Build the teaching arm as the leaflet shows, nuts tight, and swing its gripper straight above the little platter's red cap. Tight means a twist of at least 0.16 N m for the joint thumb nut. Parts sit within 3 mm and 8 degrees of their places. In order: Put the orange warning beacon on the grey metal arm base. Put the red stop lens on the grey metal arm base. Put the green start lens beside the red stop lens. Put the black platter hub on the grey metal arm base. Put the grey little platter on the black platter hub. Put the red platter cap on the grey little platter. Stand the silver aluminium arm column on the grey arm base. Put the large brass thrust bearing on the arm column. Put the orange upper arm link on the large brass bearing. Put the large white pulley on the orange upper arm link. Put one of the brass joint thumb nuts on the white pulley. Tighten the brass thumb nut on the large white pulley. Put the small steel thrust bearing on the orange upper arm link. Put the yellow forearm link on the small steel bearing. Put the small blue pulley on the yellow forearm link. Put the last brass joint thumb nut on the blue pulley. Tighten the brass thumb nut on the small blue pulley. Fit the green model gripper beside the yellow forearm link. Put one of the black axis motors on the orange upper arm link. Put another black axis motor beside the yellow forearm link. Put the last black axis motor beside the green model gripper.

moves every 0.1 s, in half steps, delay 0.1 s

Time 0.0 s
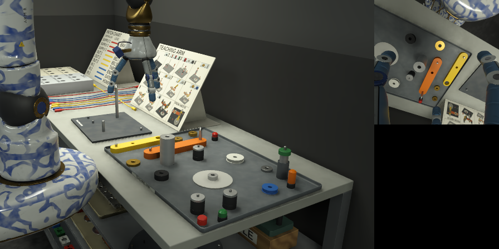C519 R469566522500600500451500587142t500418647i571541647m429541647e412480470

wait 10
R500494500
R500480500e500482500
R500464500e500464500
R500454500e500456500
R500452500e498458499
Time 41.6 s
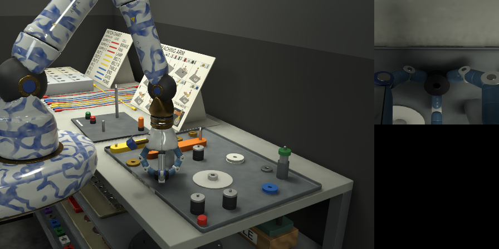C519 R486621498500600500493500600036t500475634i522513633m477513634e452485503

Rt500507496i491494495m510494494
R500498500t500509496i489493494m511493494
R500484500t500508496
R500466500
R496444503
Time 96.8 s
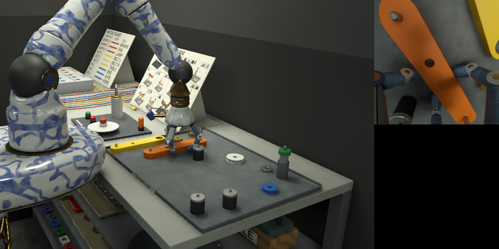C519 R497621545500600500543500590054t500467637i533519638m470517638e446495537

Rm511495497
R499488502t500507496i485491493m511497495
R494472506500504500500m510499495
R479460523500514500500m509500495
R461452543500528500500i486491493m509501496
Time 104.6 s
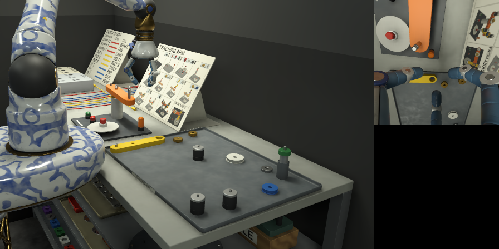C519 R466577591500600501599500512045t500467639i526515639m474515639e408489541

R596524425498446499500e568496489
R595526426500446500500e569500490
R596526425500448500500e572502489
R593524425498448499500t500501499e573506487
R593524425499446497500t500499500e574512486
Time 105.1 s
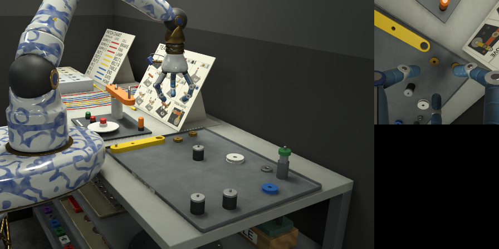C519 R494585569499600501579500561060t500462640i533519640m467519640e427488538

R595526426501448498500t500499500e578516483
R595526426500448500500e579520479
R596526425498448499500e581524476
R592530427501448498500e578528474
R588540430501448498500
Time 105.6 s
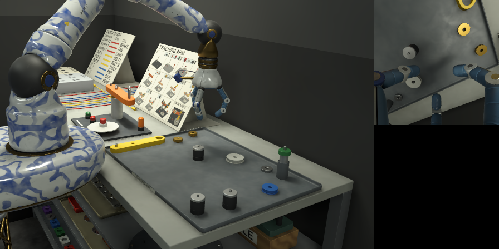C519 R519592549499600500540500592061t500461640i533519640m467519640e449494533

R585550432500448500500
R567558448500454500500
R547562464501462498500
R524552481500476496500
R508538493
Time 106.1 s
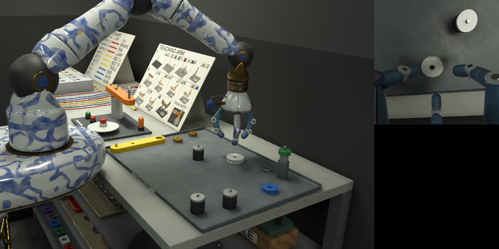C519 R539606533498600500497500600061t500461640i533519640m467519640e469505525

R501520498501498498500
R500508500
R500500500500500500500
hold
R499500502
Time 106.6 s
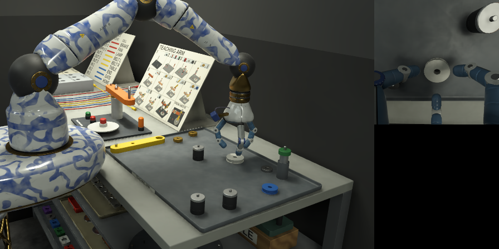C519 R540612532499600500492500600061t500461640i533519640m467519640e471508525

R499508502
R500520500
R500528500
R500530500
R500526500
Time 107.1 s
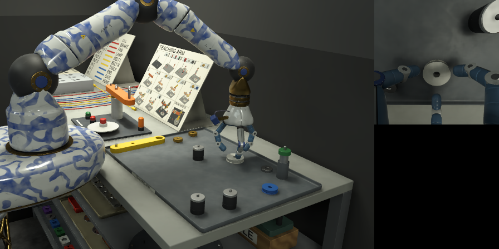C519 R540615532499600500492500600061t500461640i533519640m467519640e472510525

R500518500t500502499i498499498m502499498
R500510500t500504498i499500500m501500500
R500506500t500505499i495497499m505497499
R500506500t500502498i497499496m503498496
R500506500t500507494i493496493m507496493
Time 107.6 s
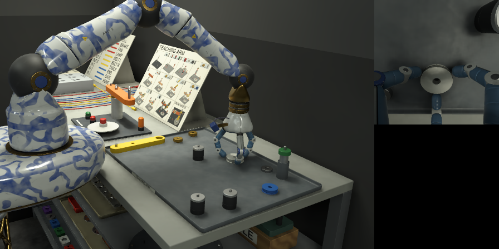C519 R540620532499600500492500600057t500464639i532518639m468518639e473512525

Rt500506497i500500501m500501500
Rt500502501i496498501m504498501
Rt500504501i490494499m509494499
Rt500505499i488492495m512492496
Rt500508497i488493493m512494494
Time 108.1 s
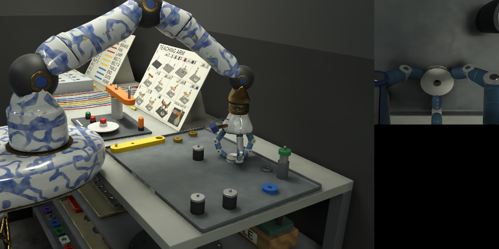C519 R540621532499600500492500600049t500467638i528516638m472516637e474512526

R497488501t500509495e492496507
R496474503i489495494m511495494
R483460514
R466452529
R443450551
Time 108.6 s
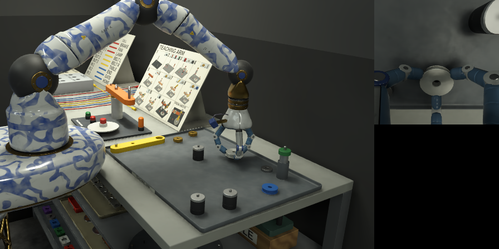C519 R539616533500600500492499600048t500468636i528516636m472516636e471509527

R423452565500502500500
R412454573t500507498
R411460575499502502500e426462528
R413464576e428470527
R412464578499502502500e429472521
